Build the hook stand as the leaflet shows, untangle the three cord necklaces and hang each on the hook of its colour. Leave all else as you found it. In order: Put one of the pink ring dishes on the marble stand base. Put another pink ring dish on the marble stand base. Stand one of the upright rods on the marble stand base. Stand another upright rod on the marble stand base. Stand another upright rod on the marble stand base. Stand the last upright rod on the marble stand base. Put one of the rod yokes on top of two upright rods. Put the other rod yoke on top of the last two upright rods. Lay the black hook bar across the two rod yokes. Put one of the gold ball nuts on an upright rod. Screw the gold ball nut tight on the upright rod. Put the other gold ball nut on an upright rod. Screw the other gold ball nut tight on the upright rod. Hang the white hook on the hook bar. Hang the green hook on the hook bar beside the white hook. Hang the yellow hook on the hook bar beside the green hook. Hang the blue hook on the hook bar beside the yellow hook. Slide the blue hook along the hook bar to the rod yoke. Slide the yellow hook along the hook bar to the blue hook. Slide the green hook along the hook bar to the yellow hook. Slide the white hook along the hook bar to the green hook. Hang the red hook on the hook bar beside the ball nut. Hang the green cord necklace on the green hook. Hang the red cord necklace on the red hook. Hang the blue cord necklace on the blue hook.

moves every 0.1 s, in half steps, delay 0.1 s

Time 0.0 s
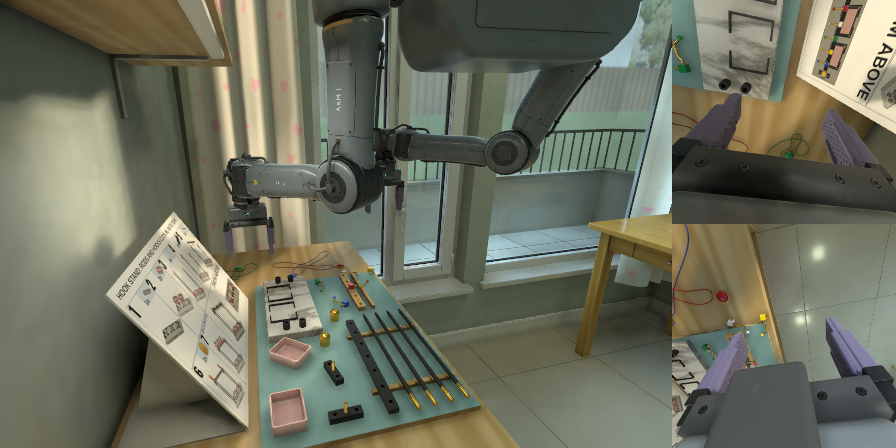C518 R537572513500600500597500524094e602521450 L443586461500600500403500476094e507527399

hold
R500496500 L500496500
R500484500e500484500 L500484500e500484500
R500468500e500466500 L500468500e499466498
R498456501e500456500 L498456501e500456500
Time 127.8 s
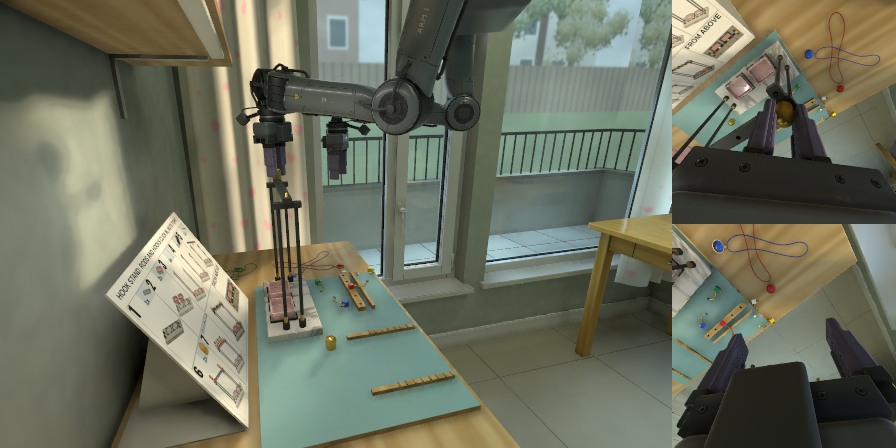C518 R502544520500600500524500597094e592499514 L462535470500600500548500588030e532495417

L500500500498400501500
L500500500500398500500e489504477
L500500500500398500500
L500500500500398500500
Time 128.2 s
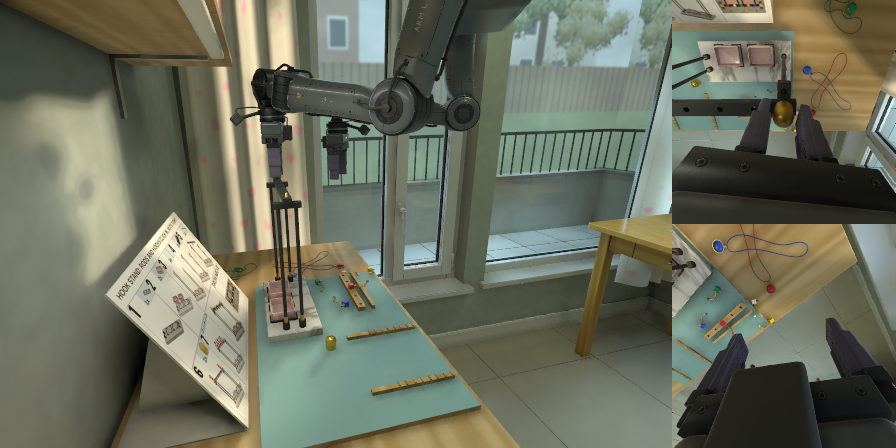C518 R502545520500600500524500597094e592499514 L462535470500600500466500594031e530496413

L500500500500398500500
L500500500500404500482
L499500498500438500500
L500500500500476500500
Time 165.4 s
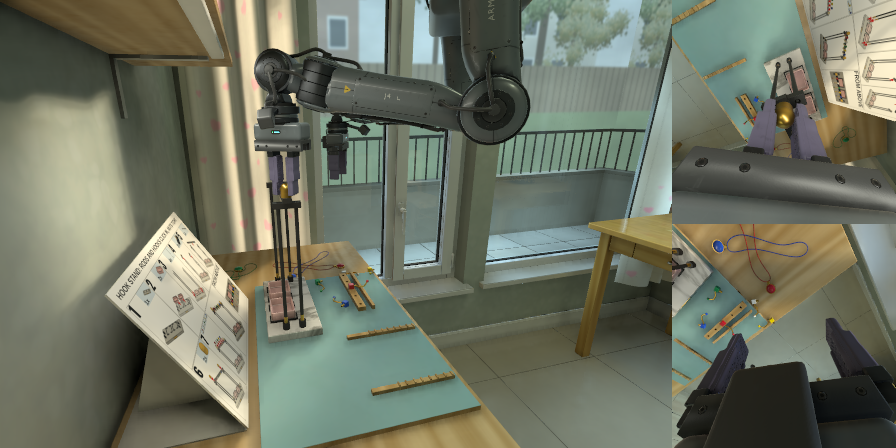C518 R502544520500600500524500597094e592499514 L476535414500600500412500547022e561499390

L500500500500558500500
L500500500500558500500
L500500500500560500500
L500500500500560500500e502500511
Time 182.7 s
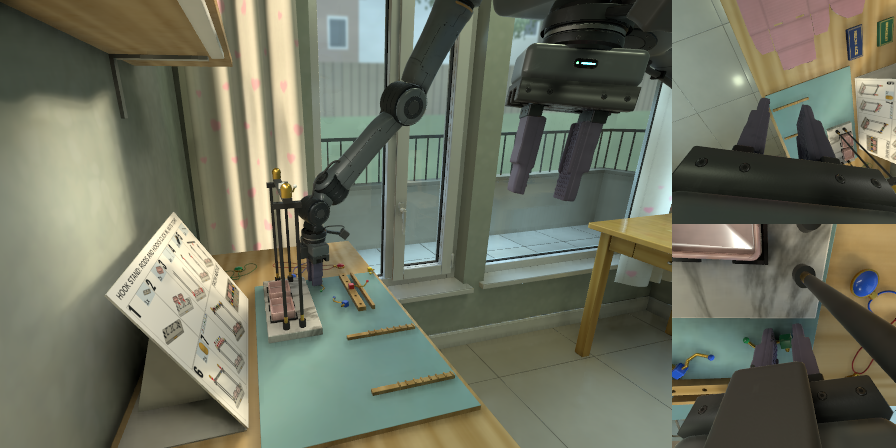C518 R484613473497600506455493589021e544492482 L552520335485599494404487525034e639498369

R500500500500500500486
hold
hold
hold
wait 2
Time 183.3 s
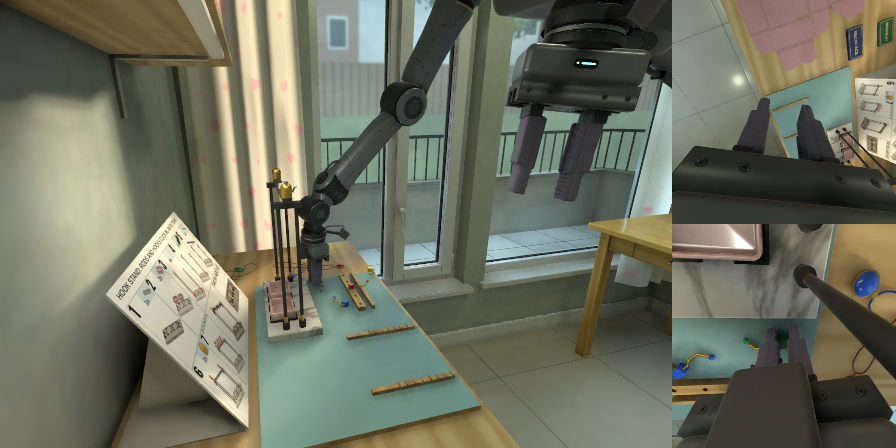C518 R484613473498600506455493589013e544492482 L552520335485599494404487525034e639498369

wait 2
R504478502
R508452502501500502500
R516438504499498505500
R518430499494498510500
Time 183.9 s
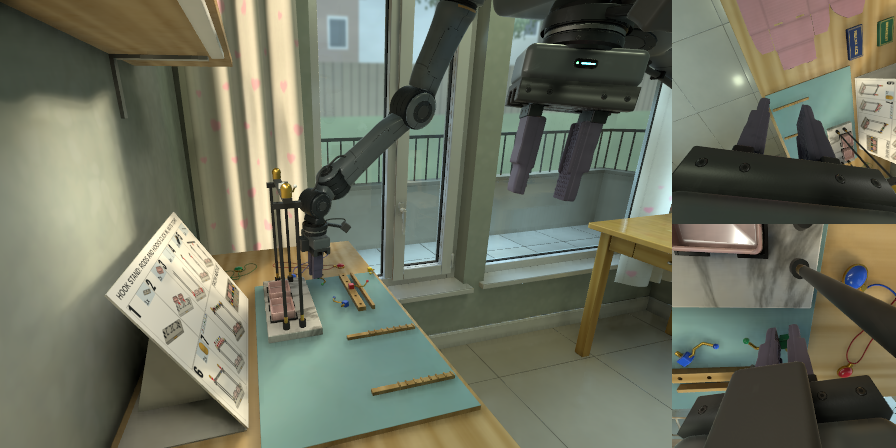C518 R486603473494600505454493589013e556495490 L552520335485599494404487525034e639498369

R509430492489496518500
R499430487486494524500
R491416480481492534500
R487402473475492545500
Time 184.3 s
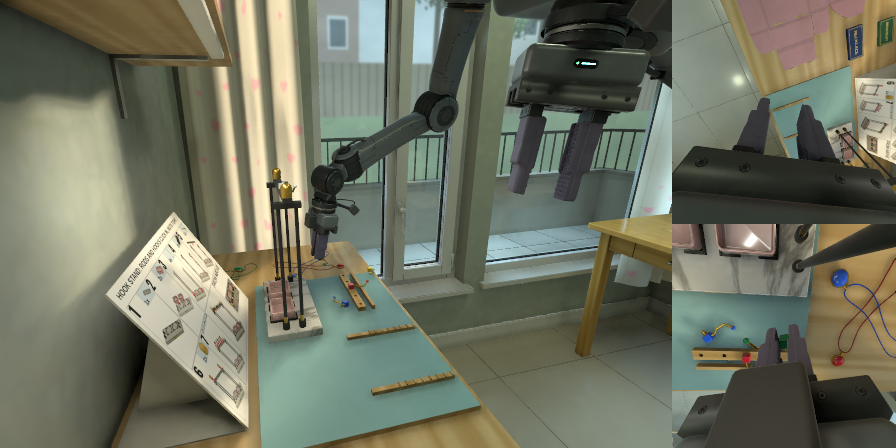C518 R485588470477597496452493587013e574497500 L552520335485599494404487525034e639498369

R486394469473490548500
R487390466470490548500
R486388464467490547500
R485386462467490547500
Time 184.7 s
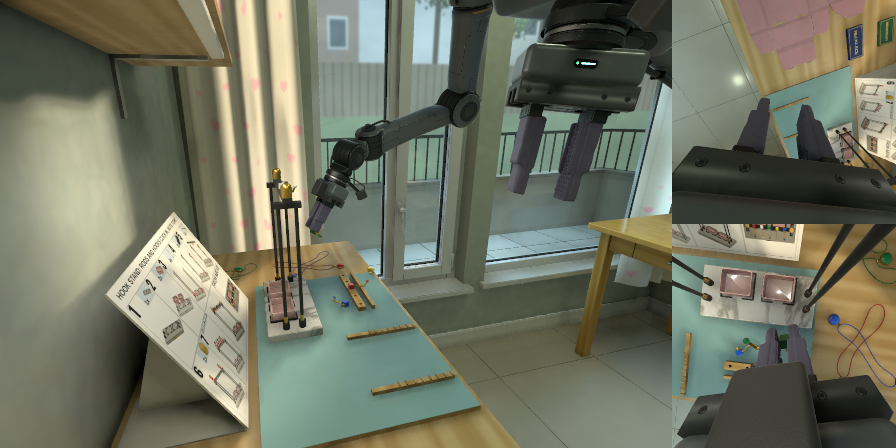C518 R483564463447580474448494585013e592493509 L552520335485599494404487525034e639498369

R484386461465490548500
R482390462464490546500
R481400460463488544500
R479410459464488542500
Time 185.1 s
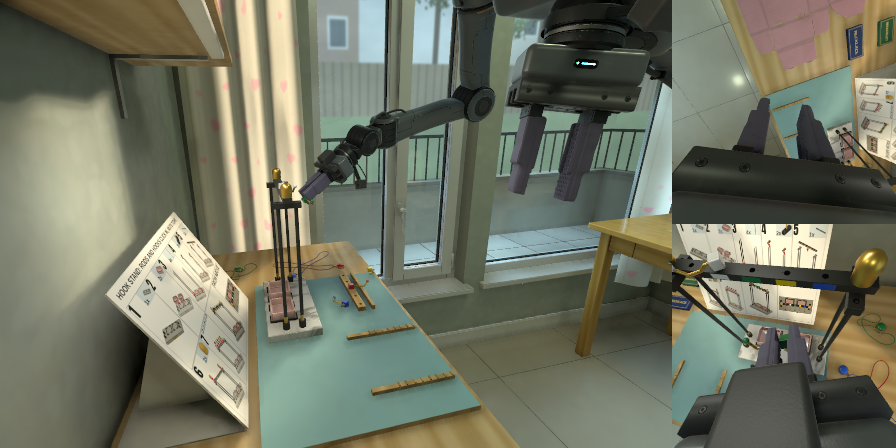C518 R478539454426544449442498582013e600490511 L552520335485599494404487525034e639498369

R474430460465488539500
R471452462468488537500
R470470464472488532500
R472482468477488527500
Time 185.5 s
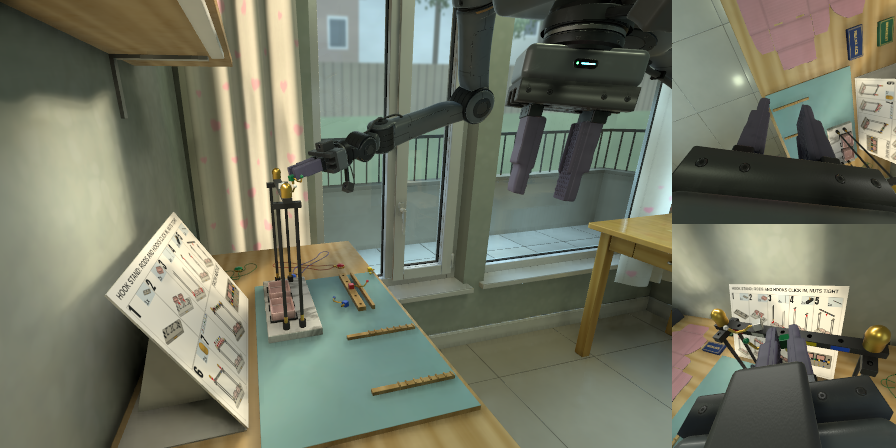C518 R473529447424515437437500577013e596493508 L552520335485599494404487525034e639498369

R477490476482490520500
R484494484487492514500
hold
R498500497
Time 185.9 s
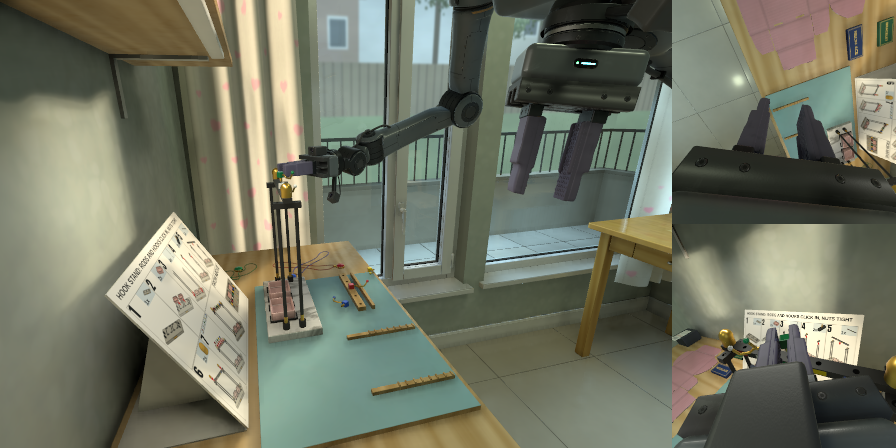C518 R469528443427500432432499573013e589495506 L552520335485599494404487525034e639498369

hold
hold
hold
R500506500
R500510500
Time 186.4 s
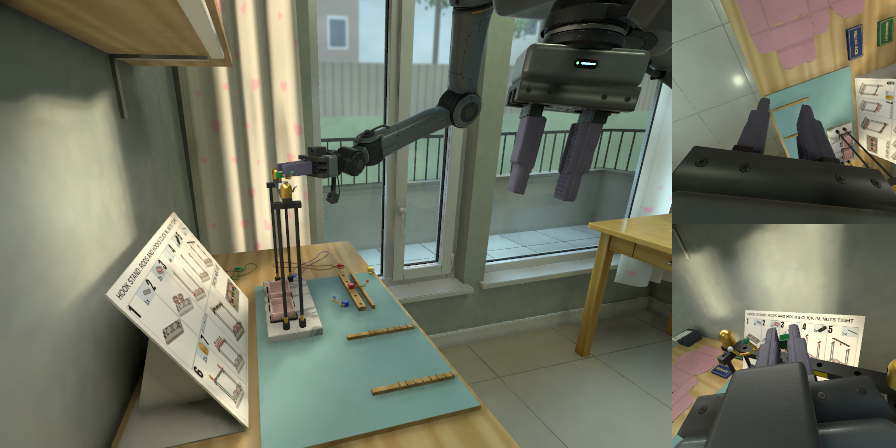C518 R469528443427500432432499573013e588495506 L552520335485599494404487525034e639498369

R500512500
R500512500
R500512500
R500510500
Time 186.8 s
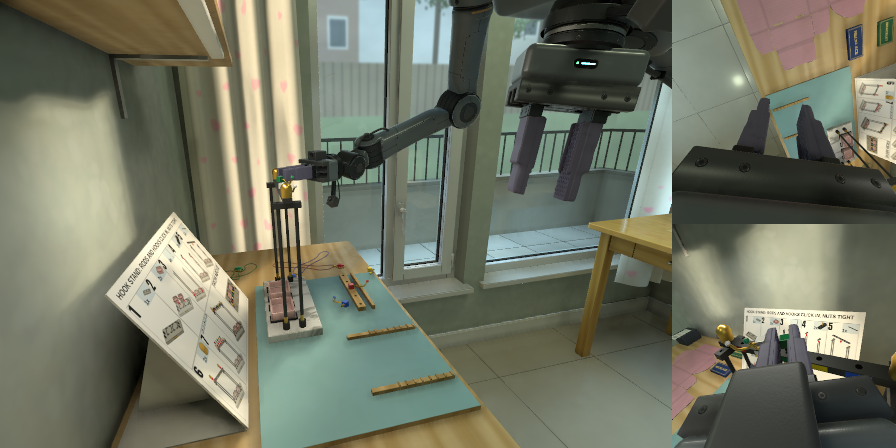C518 R469531443427500432432499573013e587495505 L552520335485599494404487525034e639498369

R500510500
R499508498
hold
R500500500502500499500
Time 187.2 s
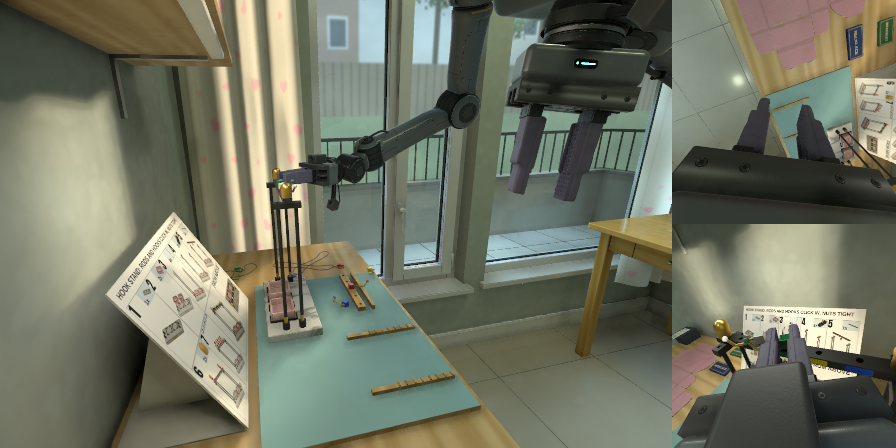C518 R469533443426500432432499574013e587495505 L552520335485599494404487525034e639498369

hold
hold
R499500498500500500510
R499500498500500500505
R500500500
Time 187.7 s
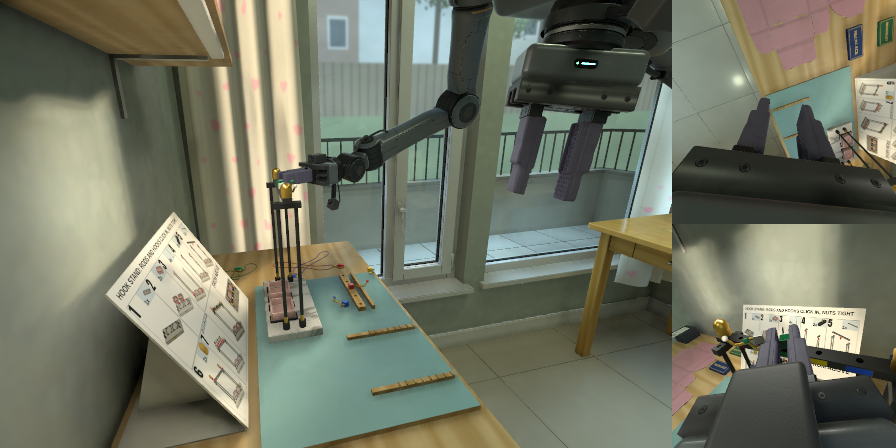C518 R469533443426501432432499574017e587495505 L552520335485599494404487525034e639498369

hold
hold
hold
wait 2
R518500515
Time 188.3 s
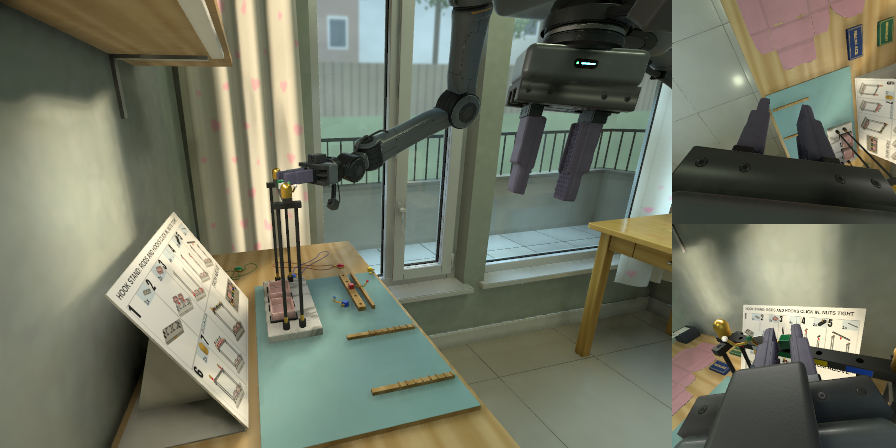C518 R469533443426501432432499574018e587495505 L552520335485599494404487525034e639498369

R535502533501500497503
R538514538502502492500
R531526533505504485500
R535546535508506474500
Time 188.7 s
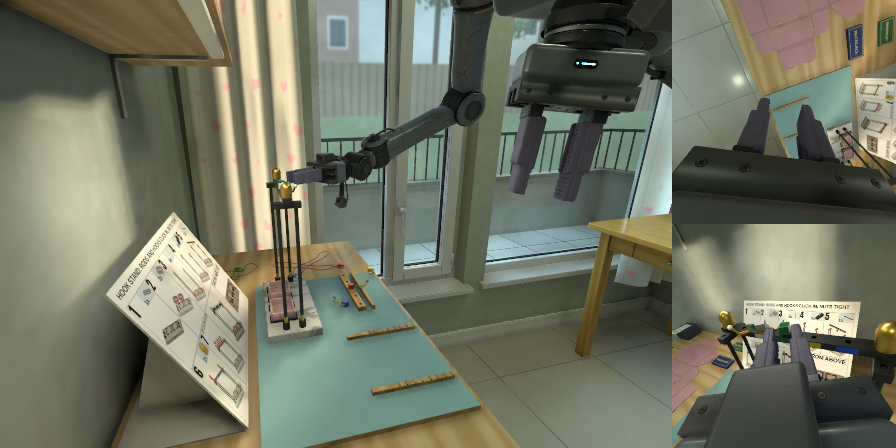C518 R476535449426505433433501574021e594492509 L553520335485599494404487525034e639498369

R542566548511508463500e539486512
R552582558515510454500e540484514
R559592565518512448500
R564594569519512445500
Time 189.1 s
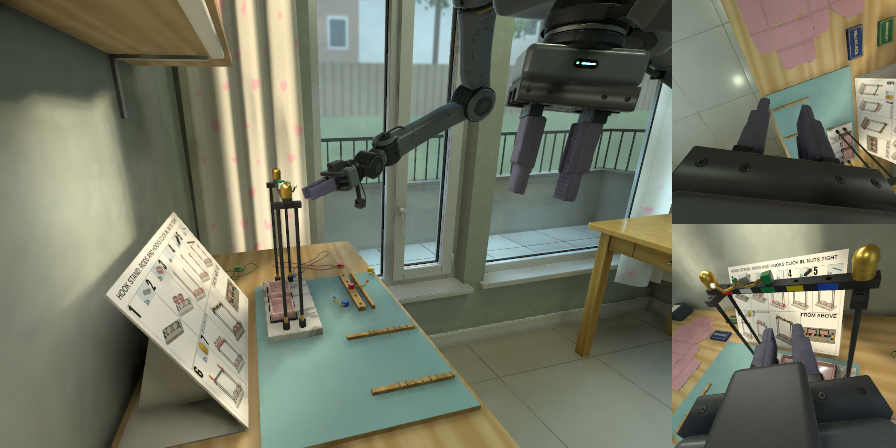C518 R486550460427534440440513579021e603489513 L552520335485599494404487525034e639498369

R564592569519512445500
R563592568519512445500
R564590567519512445500
R565590568519510445500
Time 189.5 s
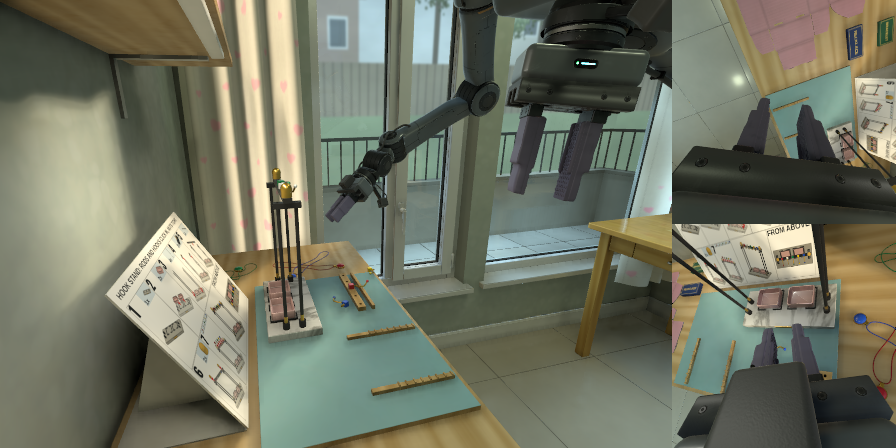C518 R500570475444569453456523587021e604486518 L552520335485599494404487525034e639498369

R563590568520510447500
R562590566522510446500
R560588563522510446500
R553578559520510451500
